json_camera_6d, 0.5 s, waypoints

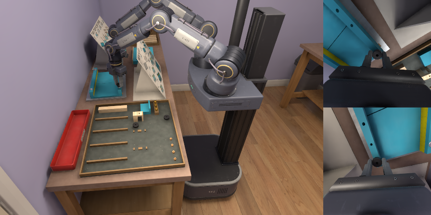R -285 -284 1380, 0 78 62, -100 -5 6, 28. L -247 -138 1194, 0 79 62, 80 37 -47, 28. Base. Camera 713, 0 -78 -62
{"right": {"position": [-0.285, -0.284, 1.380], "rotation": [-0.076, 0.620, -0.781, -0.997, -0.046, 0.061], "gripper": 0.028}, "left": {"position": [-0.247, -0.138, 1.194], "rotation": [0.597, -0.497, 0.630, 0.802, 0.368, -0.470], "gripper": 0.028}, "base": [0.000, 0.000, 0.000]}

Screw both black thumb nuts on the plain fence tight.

{"right": {"position": [-0.285, -0.284, 1.380], "rotation": [-0.921, 0.239, -0.309, -0.390, -0.576, 0.718], "gripper": 0.020}, "left": {"position": [-0.247, -0.138, 1.194], "rotation": [0.987, 0.097, -0.130, -0.162, 0.614, -0.773], "gripper": 0.020}, "base": [0.000, 0.000, 0.000]}
